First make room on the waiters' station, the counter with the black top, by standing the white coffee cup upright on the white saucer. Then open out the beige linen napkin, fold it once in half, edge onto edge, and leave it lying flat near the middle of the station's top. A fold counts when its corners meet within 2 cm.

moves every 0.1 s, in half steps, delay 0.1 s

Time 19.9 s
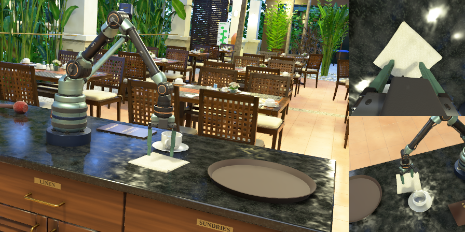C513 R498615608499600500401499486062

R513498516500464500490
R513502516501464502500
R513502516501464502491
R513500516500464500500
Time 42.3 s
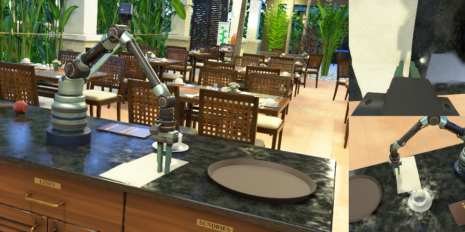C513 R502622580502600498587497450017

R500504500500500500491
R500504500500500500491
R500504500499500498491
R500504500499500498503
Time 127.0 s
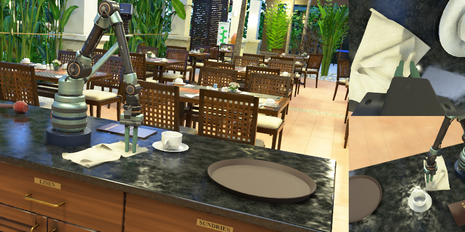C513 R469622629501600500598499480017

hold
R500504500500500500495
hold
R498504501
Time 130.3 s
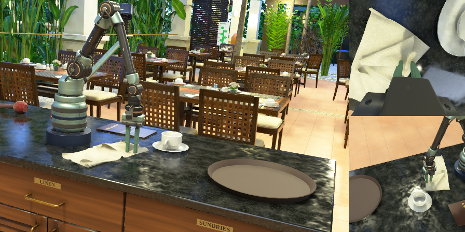C513 R470622629499600500598501480020

hold
hold
hold
R498476501499508498503
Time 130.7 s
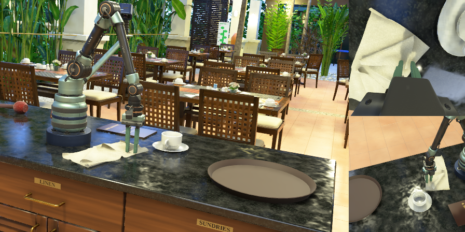C513 R470622629499600500598501480020

R498454501499518498500
R500464500499528498500
R499488498500534500500
R497500499500536500500
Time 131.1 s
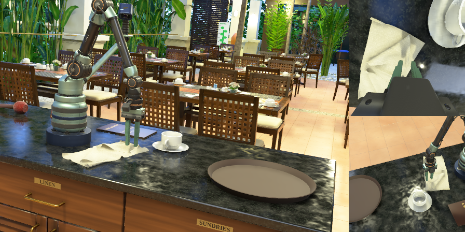C513 R469616629500600500593500464023

R497500499500536500500
R497500499500538500500
R497500499500538500503
R498500501500536500500
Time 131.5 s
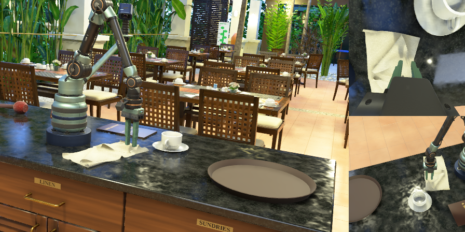C513 R469616628500600500580500439023

R498500501500536500500
R497500499500536500500
R497500499500536500500
R497500499500538500500
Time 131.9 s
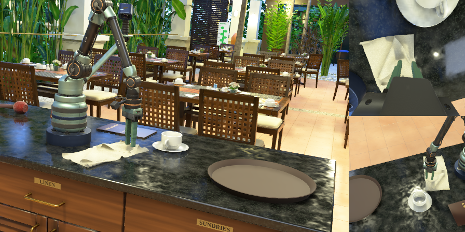C513 R468616628500600500557500418026

R497500499500538500500
R497500499500536500500
R498500501500536500500
R498500501500536500500
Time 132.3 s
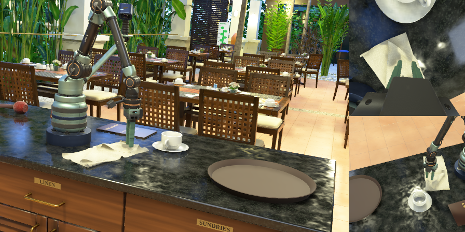C513 R468616628500600500531500405026

R497500499500536500503
R497500499500536500500
R497500499500536500500
R498500501500536500500
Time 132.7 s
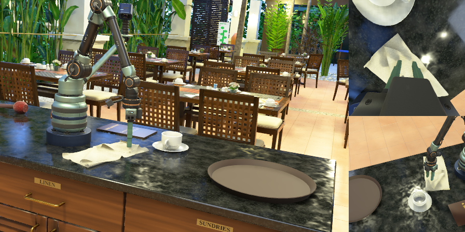C513 R467616628500600500507500400029

R498500501500536500500
R497500499500534500500
R497500499500532500500
R498500501500526500500
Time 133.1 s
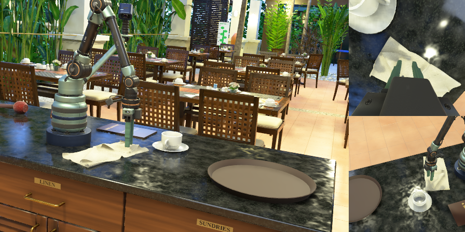C513 R467616628500600500478500403029

R498500501500518500500
R498500501500508500500
R500500500
hold
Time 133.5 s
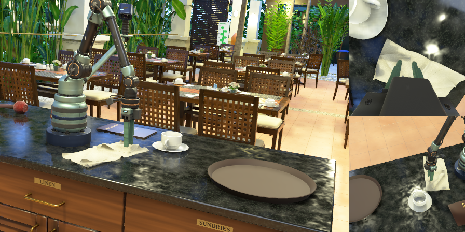C513 R466616628500600500470500405029

hold
R498502501500500500489
R494512500
R489520500
R491520499
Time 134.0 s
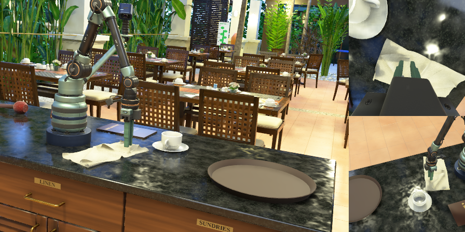C513 R466617628500600500470500405018

R496516502
R500514500
R502514499
R500510500
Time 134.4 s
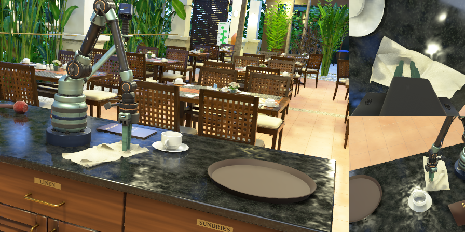C513 R465621628500600500470500405018

R500506500
R500504500
hold
R500502500
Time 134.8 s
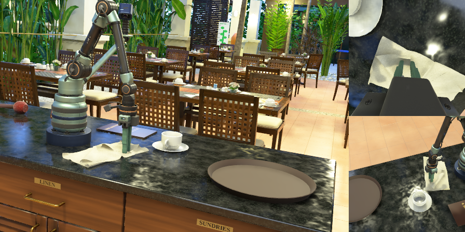C513 R465622628500600500470500405018

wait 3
R500502500500500500491
hold
R500504500
hold
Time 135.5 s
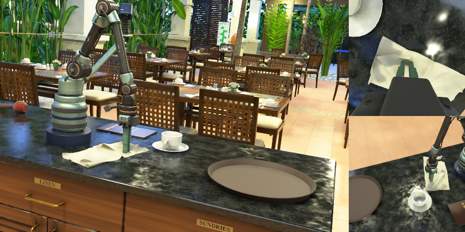C513 R465622628500600500470500405009

R500504500500500500495
R500502500
R500502500500500500504
R500504500
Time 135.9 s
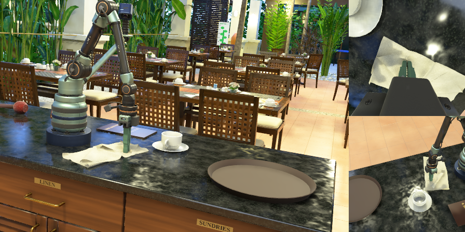C513 R465622628500600500470500405002

hold
hold
hold
hold
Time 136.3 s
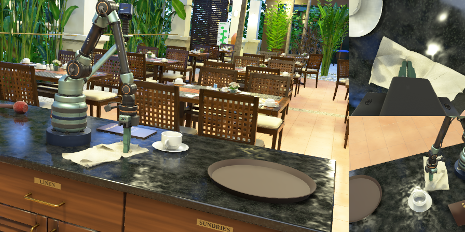C513 R465622628500600500470500405002

R496486506501494502500
R493468509502490504500
R496462510502490504500
R495466509502492504500
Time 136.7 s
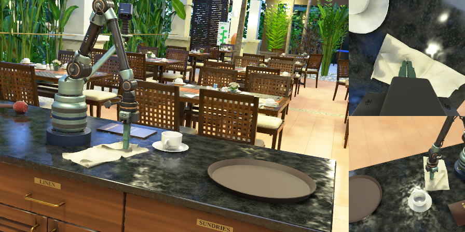C513 R464618629499600501474500403002

R496480506502494504500
hold
hold
hold
R499490507501490502500
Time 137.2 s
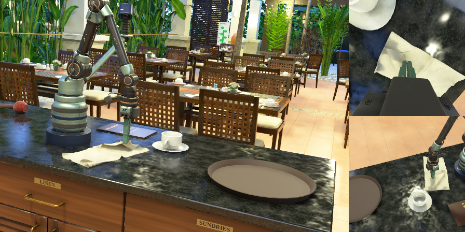C513 R464614631497600501478500403002

R495478515502478506500
R491474521503470507500
R490476524503466507500
R491480525505466507500
